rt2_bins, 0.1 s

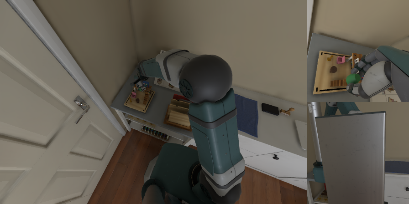R 398 464 1029, -9 -18 -98, 56 80 -20, 20, tips 15 28 124, 24 64 126, 6 63 125. Base. Head 24 60. Camera 1 200 1653, 46 20 -86, 41 -91 0

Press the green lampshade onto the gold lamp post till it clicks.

0 127 148 125 127 128 134 207 128 128 128 128 128 128 128 128 128 128 128 128 128 128
